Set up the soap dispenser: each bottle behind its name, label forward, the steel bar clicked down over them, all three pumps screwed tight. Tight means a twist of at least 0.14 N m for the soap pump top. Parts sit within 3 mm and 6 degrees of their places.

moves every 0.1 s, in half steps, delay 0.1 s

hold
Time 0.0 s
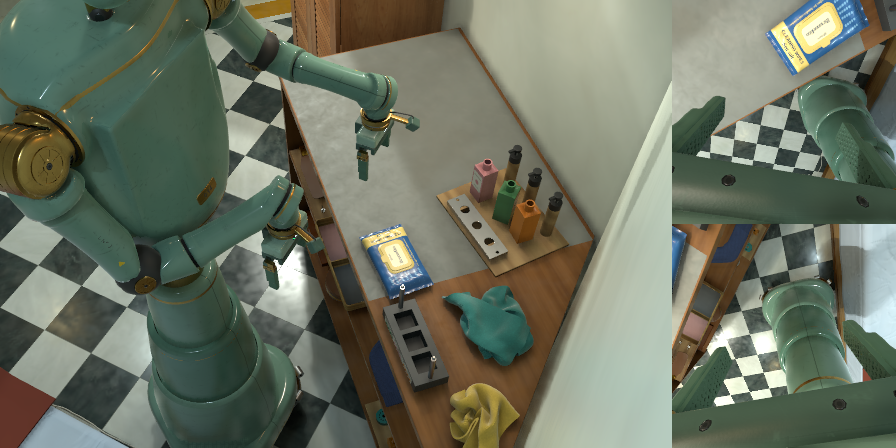C553 R471830473500600501456500410110e407782439 L518833550501600501455501411110e453776583

Re505498491
Re514494474
Re519492466
hold
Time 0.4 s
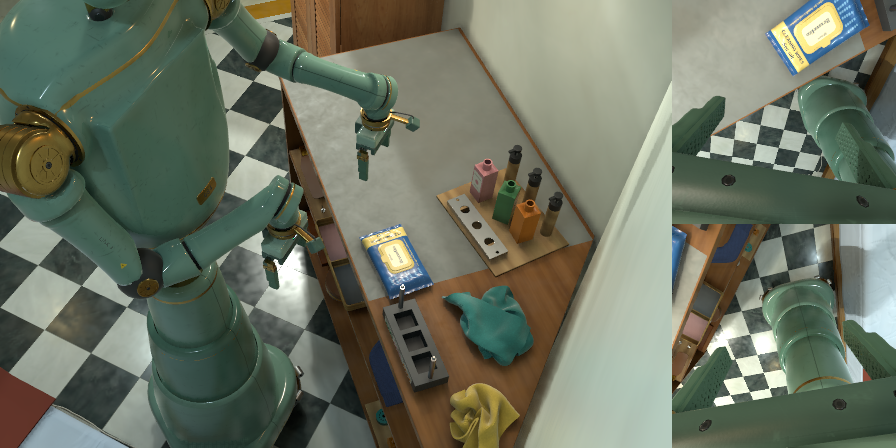C553 R471830473500600500456500410110e408782437 L518833550501600501455501411110e453776583

hold
hold
hold
B503505495
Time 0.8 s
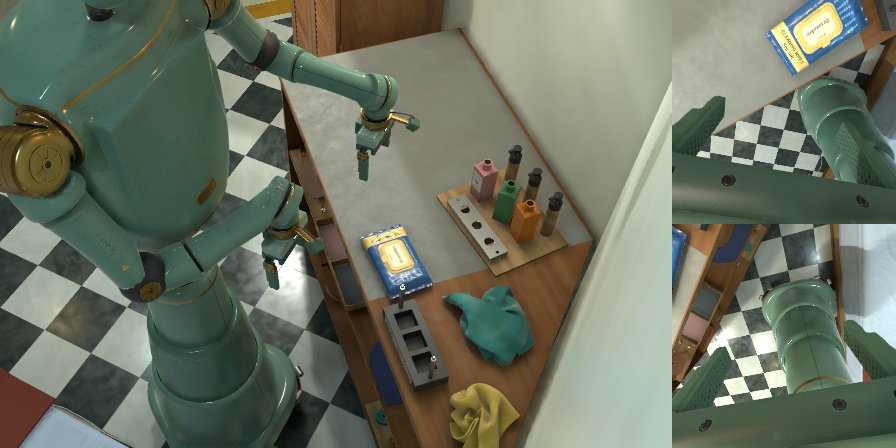C553 R471830473500600500456500410110e410781434 L518833550501600501455501411110e453776583

B509516485
B516529472
B522539461
B526546454
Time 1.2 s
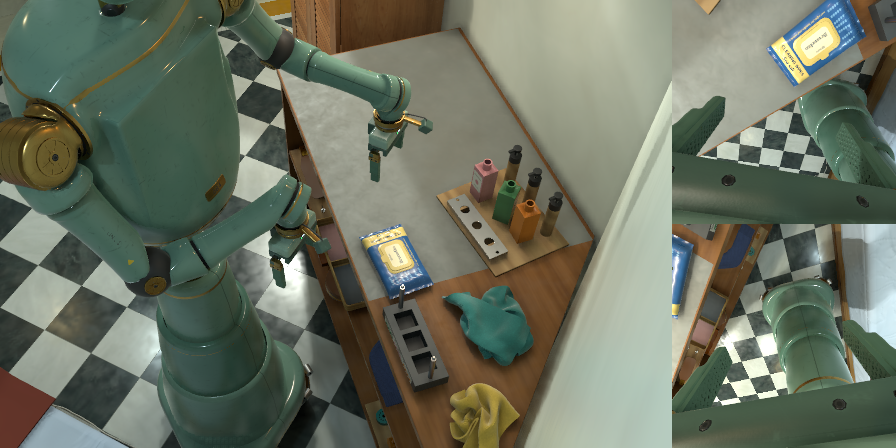C553 R476830474500600501451501413110e413781438 L528832548501600501450502413110e463776585

L504502502 B527547453
B525543457
B521536465
B514525476
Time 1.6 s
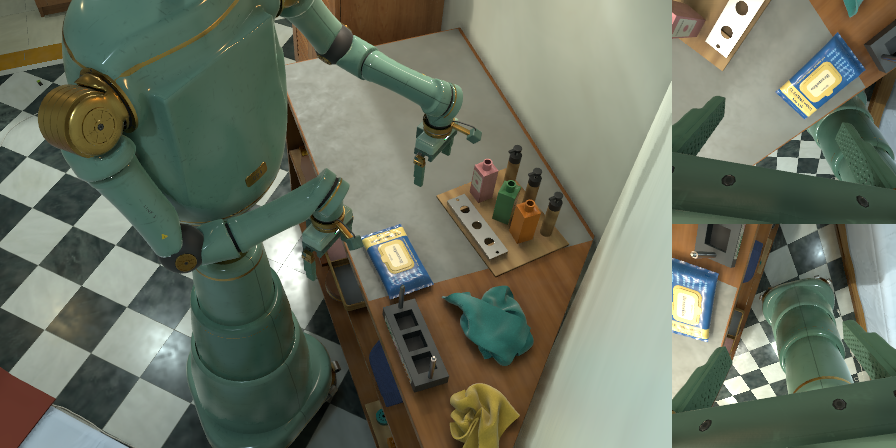C553 R493830477500600500440500420110e424781450 L554833544501600500439501421110e494776588

hold
hold
hold
hold
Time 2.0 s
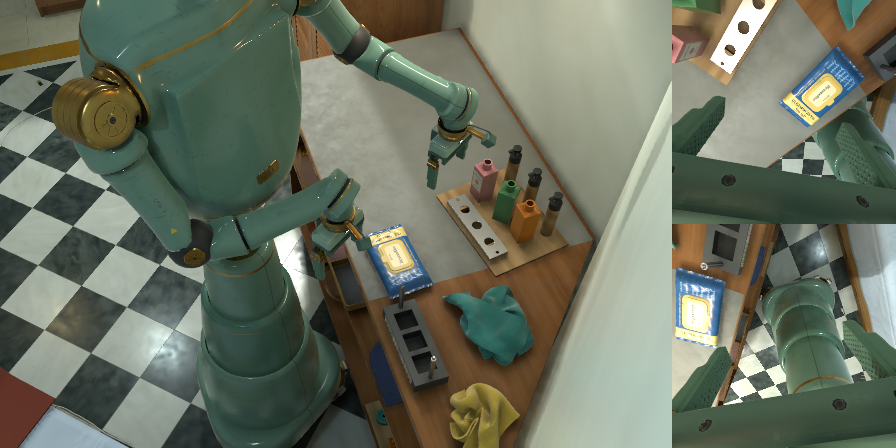C553 R496830477500600500437500422110e429781453 L559833542501600500437501423110e504776588

hold
hold
hold
hold
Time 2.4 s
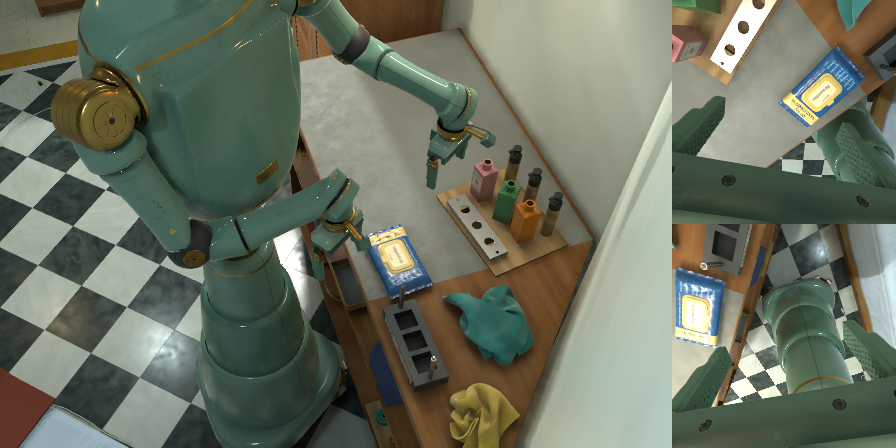C553 R497830477500600500438500422110e429781453 L560833542501600500437501423110e503776588

hold
hold
R484498475 L516514523500508500495
R465498447 L532530547500516500487
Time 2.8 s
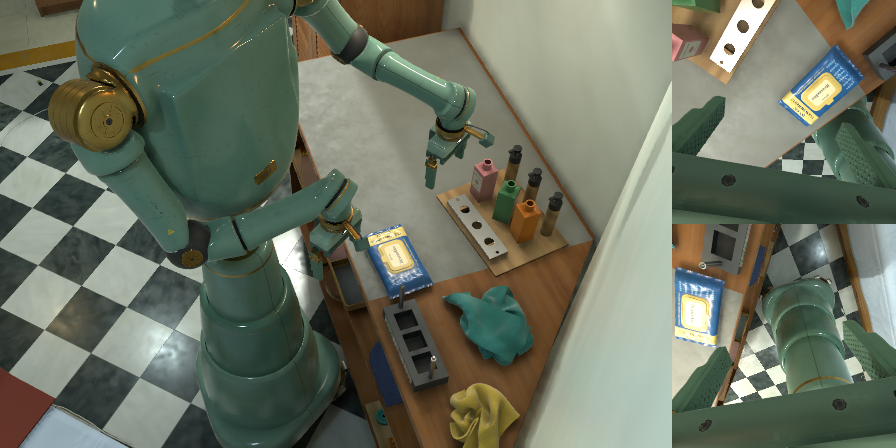C553 R496830477500600501438500422110e428781453 L559833542501600500436501423110e503776588

R447500427 L542540568500520500500
R438498413 L549544580500524500492
R433500406 L554544587500526498500
R433504404 L559544591500526498492
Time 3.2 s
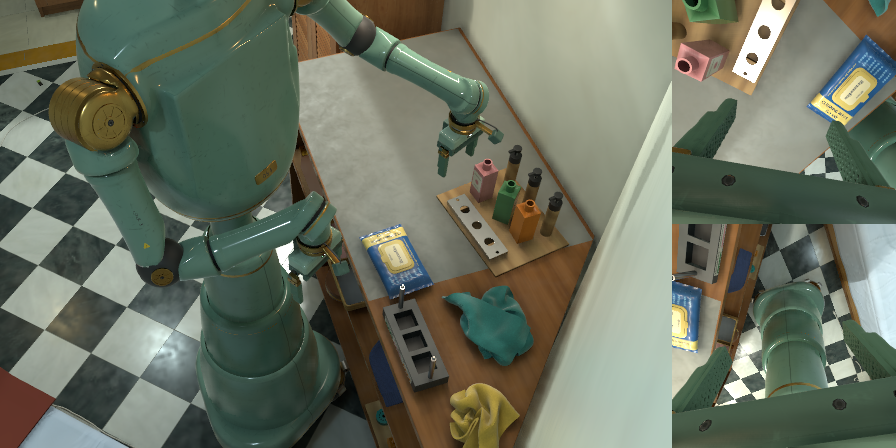C553 R484829460500600501438501422110e417783444 L569842558500600500424500435089e507772592

R433504406 L558546587500526498500
R435500404 L560548581500526498495
R446498417 L551544570500522498500
R462498433 L539534555502516498500
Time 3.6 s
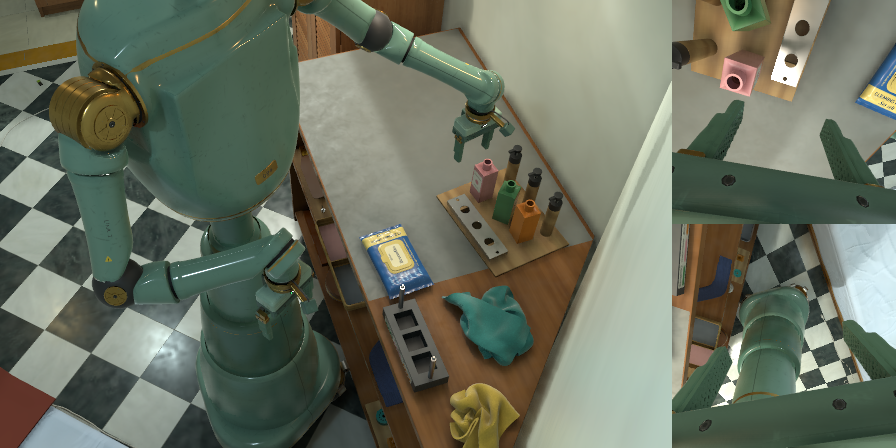C553 R470829440500600501438501422110e400780431 L582852575500600499413500450076e516768590

R478498462 L521520530502510498500
L507506509
hold
hold
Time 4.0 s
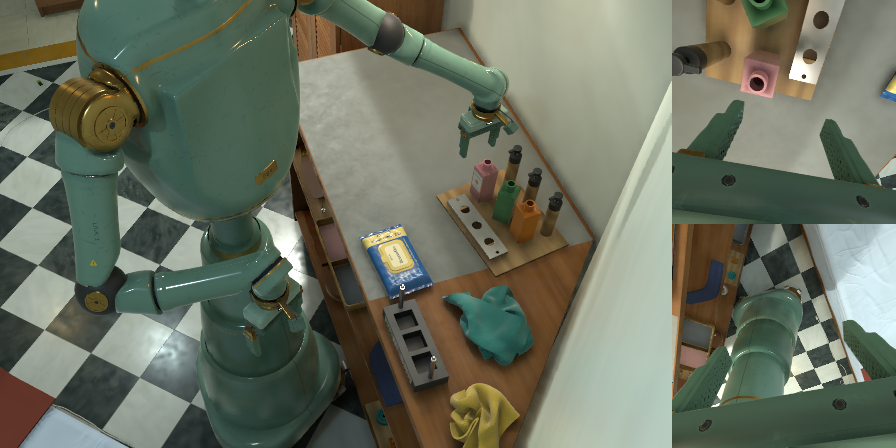C553 R467829433500600501438501422110e394777426 L585856581501600500410501455076e522766585

R500500500
R500502500
R500506500e501500494 L500498500
R500510500e501504492
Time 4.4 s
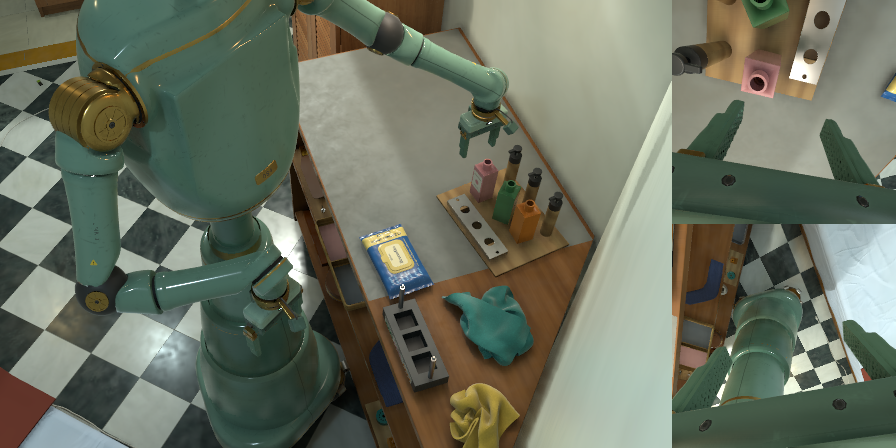C553 R467830433500600501438500422110e395777426 L585856581501600500411501455076e522766586

R500510500e501508494
R500510500e502510496
R500514500e502512496 Le495514509
R500518500e502514496 Le495516509
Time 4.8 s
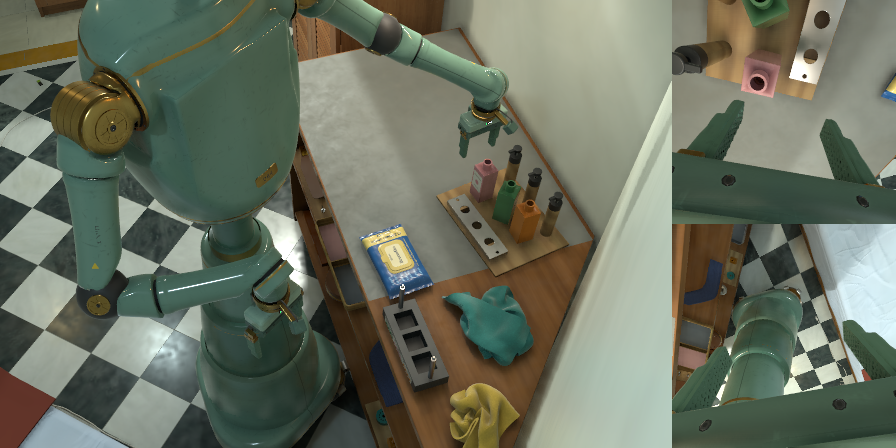C553 R467832433500600500438500422110e395778424 L585856581501600500411501455076e521768587

R500520500e500518496 Le493518513
R500520500e500522498 Le493520515
R498522500e500524498 L500498500e493520517
R500526500e500524496 Le495520516
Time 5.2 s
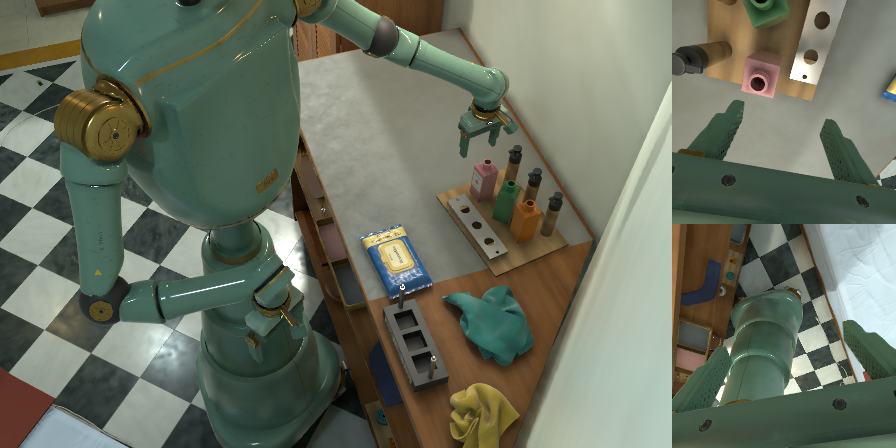C553 R467837433500600501438500422110e395782424 L585856581501600500411501455076e519772590

R500528500e502528496 Le495522516
R500530500e502530496 Le496526518
R500532500e500532496 Le496526518
R500534500e500534496 Le496526518
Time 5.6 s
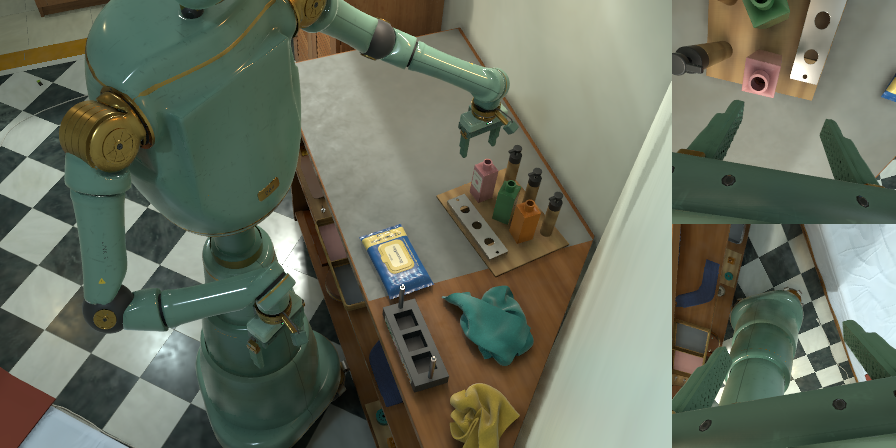C553 R467843433500600501437500422110e395788423 L585856581501600500411501455076e518777594

R498536500e500536496 Le498526518
R498540500e500538496 Le498528520
R500540500e502540496 Le500528518
R500540500e502540496 Le500528518
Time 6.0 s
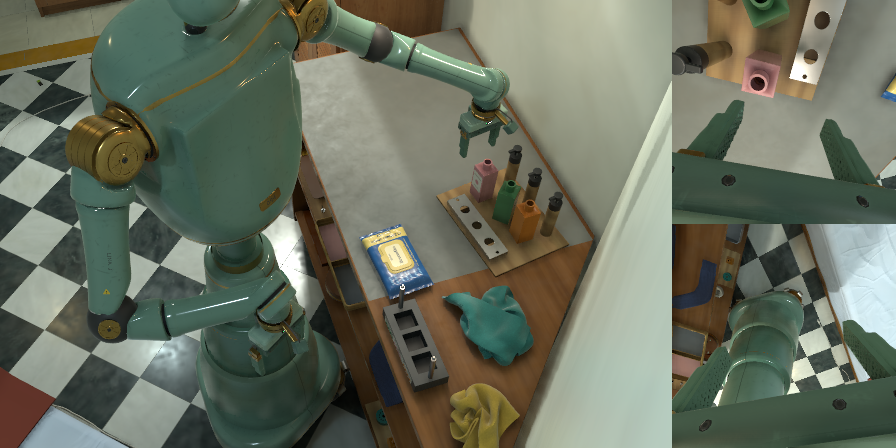C553 R467852433500600501438500422110e395796422 L585856581502600500411501455076e517783598

R500542500e502540496 Le502526518
R500544500e500540496 Le502526518
R498544500e500540498 Le501524516
R498546500e500540498 Le503524516
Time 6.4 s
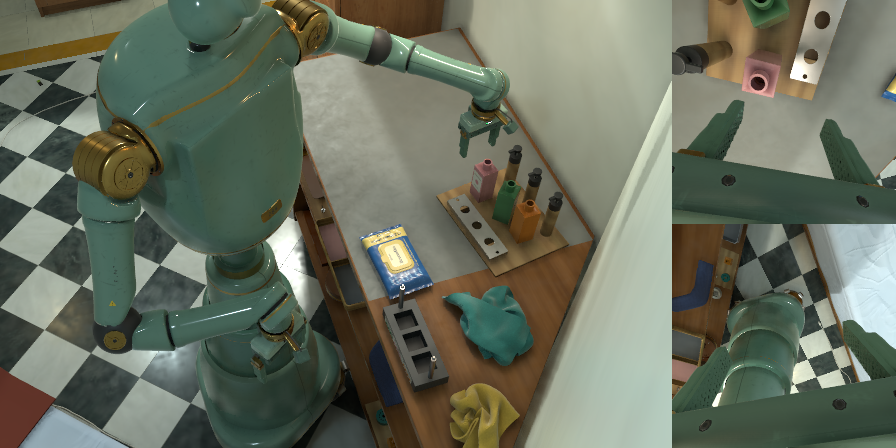C553 R467861433500600501437500422110e396804421 L585856581502600500411502455076e517789602

R498548500e500542498 Le503524516
R500546500e502542498 Le503524516
R500544500e502542498 Le505522516
R500544500e502542496 Le505520516
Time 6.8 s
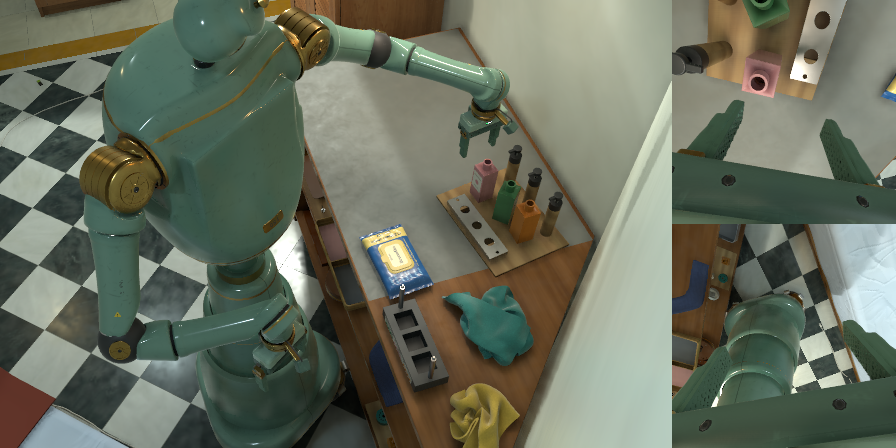C553 R467871433500600501438500422110e395813421 L585856581502600500411501455076e517794606

R500542500e502540496 Le505520516
R500538500e502540496 Le505520514
R500540500e502540496 Le507518513
R500542500e502540496 Le507516513
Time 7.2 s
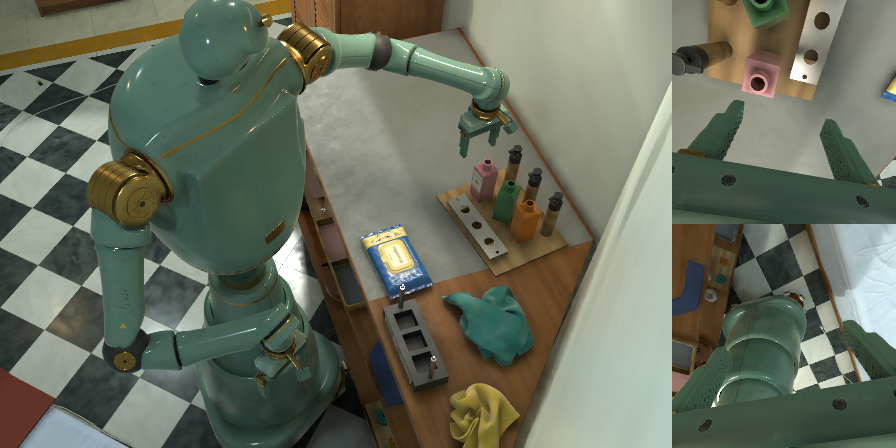C553 R467880433500600501438500422110e396822420 L585856581502600500411501455076e518798609

R500540500e502540496 Le507516513
R498540500e502540496 Le507516511
R498538500e502540496 Le507516511
R500540500e502540496 Le507516509
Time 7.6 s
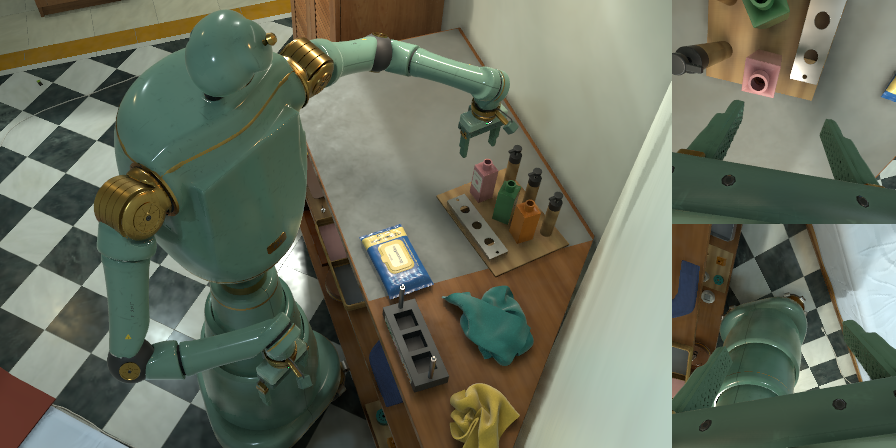C553 R467889433500600501438500422110e396831419 L585856581501600500411501455076e520802612

R500540500e502540496 Le507518509
R500540500e501540494 Le507518509
R498540500e501542494 Le507518507
R498540500e501542494 Le507518507
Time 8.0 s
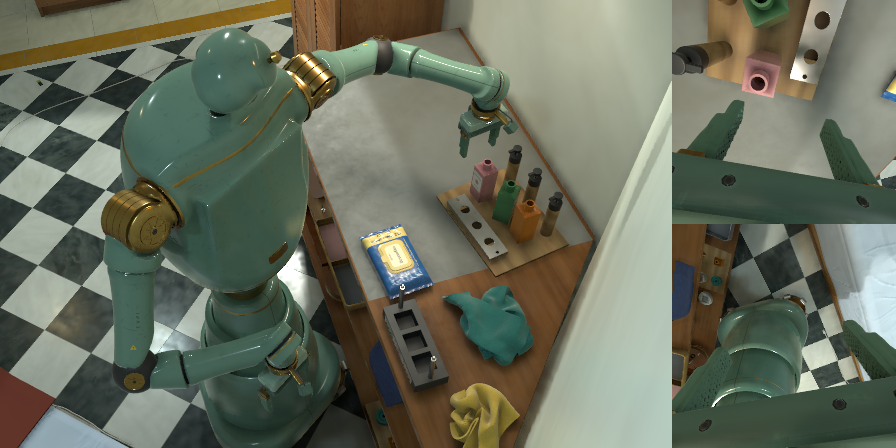C553 R467898433500600500438500422110e396840418 L585856581501600500411501455076e521806614

R500538500e501542494 Le507520505
R500536500e503542494 Le506522503
R500532500e503538492 Le506522503
R500532500e503536494 Le506520503
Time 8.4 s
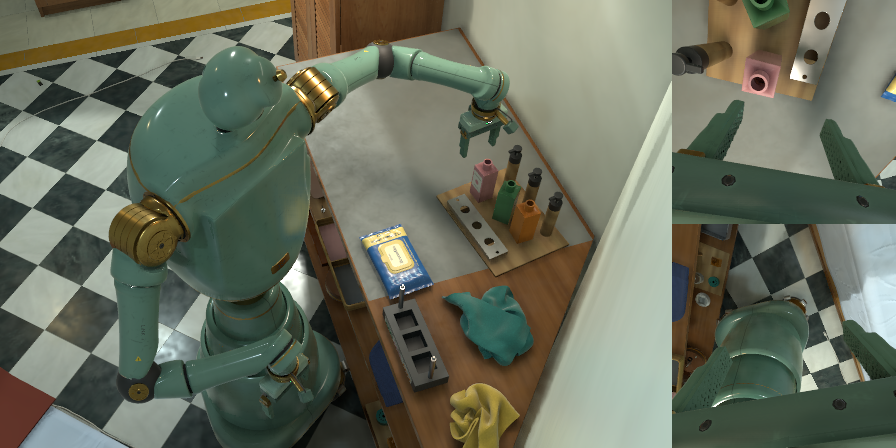C553 R467906433500600500438500422110e396848417 L585856581502600500411501455076e522810615

R500528500e502530496 Le506516501
R500526500e502526496 Le504514502
R500526500e502524496 Le504514502
R498524500e502524496 Le504514502
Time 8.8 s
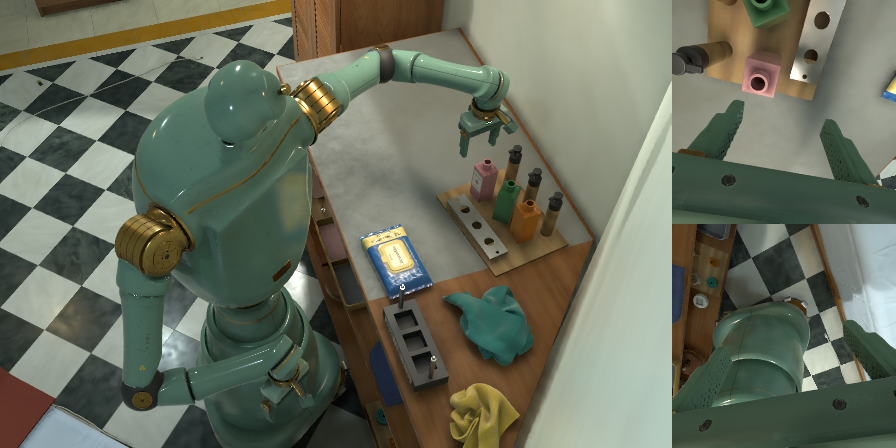C553 R467912433500600500438500422110e397855415 L585856581502600500411501455076e523814616

R498520500e502520496 L500502500e504512500
R500518500e502516496 Le504510500
R500516500e502514498 Le502508500
R500514500e502512498
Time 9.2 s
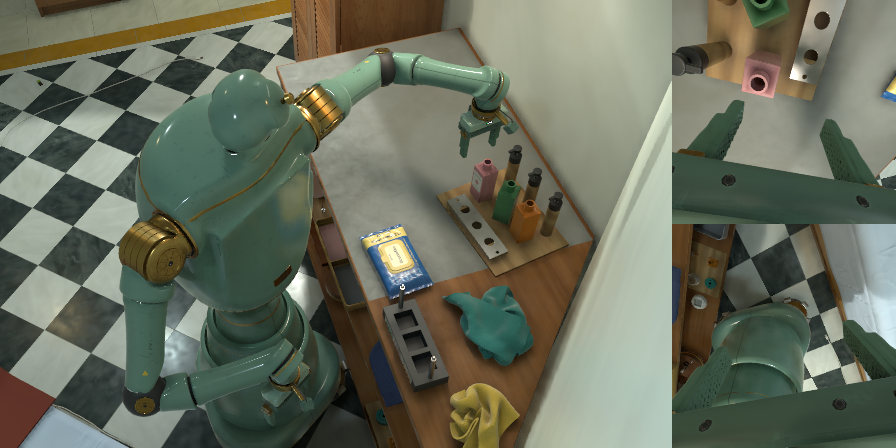C553 R467916433500600500437500422110e397860414 L585856581501600500411501455076e524817616

R500510500e502510498
R498506500e500506498
R498504500e500504498
Re502500498
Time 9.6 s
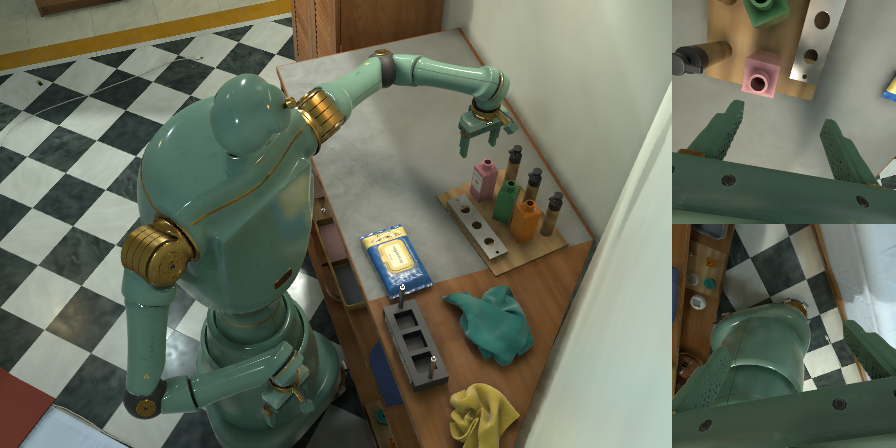C553 R467918433500600500438500422110e397862414 L585856581501600500411501455076e524818616

R500500500
hold
hold
L516516505500500500497
L535532509500500500504
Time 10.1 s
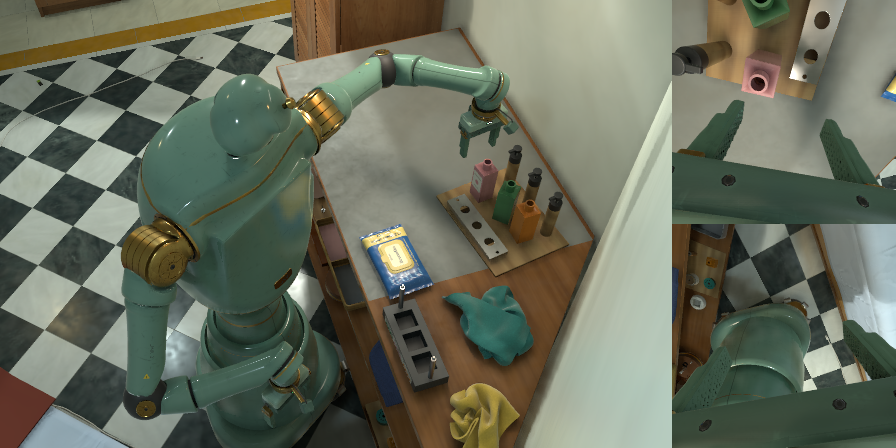C553 R467918433500600501438500422110e397862413 L585856581501600500411501455076e524818616

L543540508500502500500
L539536506
L522522504
hold
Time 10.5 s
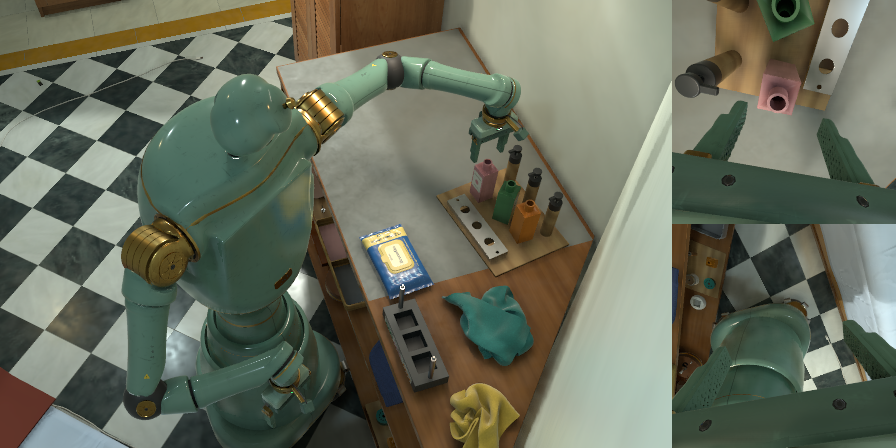C553 R467918433500600500438500422110e397862413 L593863583500600500410500456070e529817613

hold
hold
L500528500500502498500
L498558502500504498500
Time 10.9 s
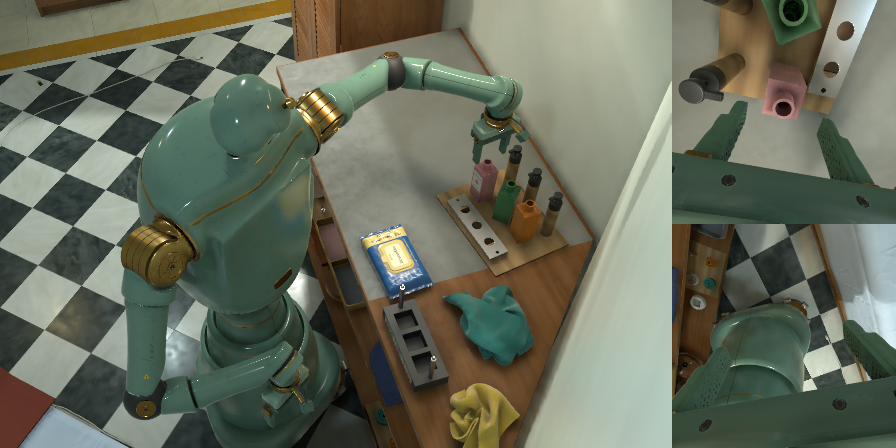C553 R467918433500600501438500422110e397862413 L594864583501600500410501456070e529818613

L496574502
L496574502
L496562500
L496542498
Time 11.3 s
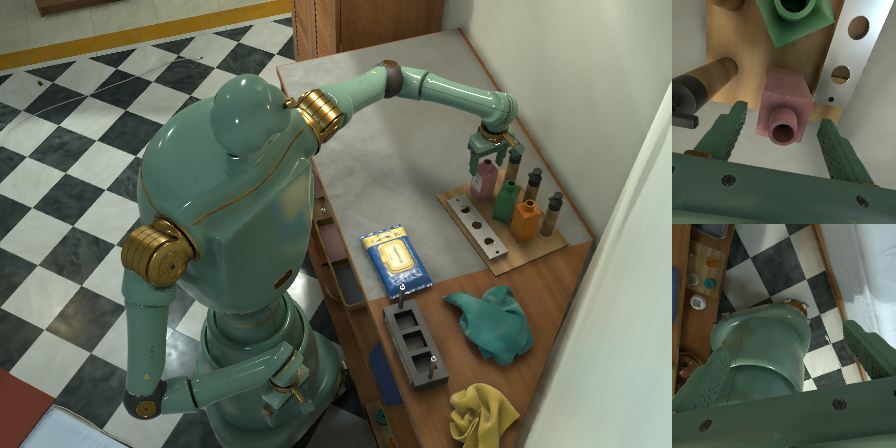C553 R467918433500600501438500422110e397862413 L594879583501600500409501458070e527824612

L498522500
L498506500
hold
hold
